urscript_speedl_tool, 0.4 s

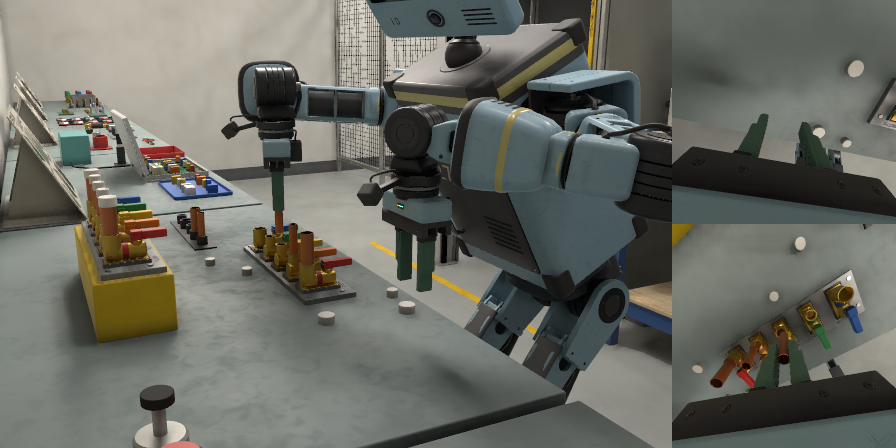R -109 273 1222, 0 100 1, -9 -1 100, 14. L 107 317 924, 0 100 0, -42 0 91, 44. Base. Camera 408, 0 25 97, 100 1 0

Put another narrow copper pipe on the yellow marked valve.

speedl(in_tool([-0.010, -0.017, 0.038, 0.00, 0.00, 0.00]), a=5) # right
rq_move(234) # right
speedl(in_tool([0.000, -0.001, 0.000, 0.00, 0.00, 0.00]), a=5) # left
rq_move(154) # left
set_base([0.000, 0.000, 0.000])
